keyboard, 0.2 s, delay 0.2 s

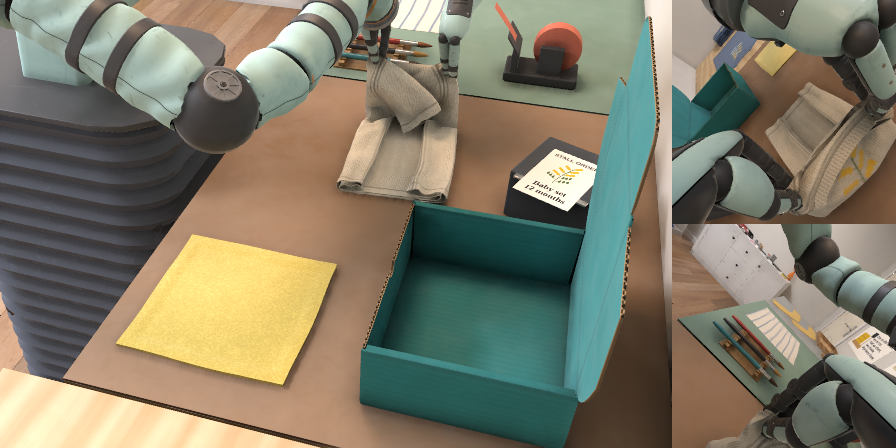R 62 519 1049, 5 98 19, 30 -19 93, 0, tips 12 29 105, 20 40 105, 5 41 107. L 169 528 1023, 5 98 18, 23 -19 95, 2, tips 11 -34 105, 14 -47 106, 4 -49 104. Base. Camera 642, 0 63 78, 100 0 0

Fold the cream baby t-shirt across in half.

R> a4 f4 s19 i3 l1 L> a4 f5 s17 i3 l1 x2
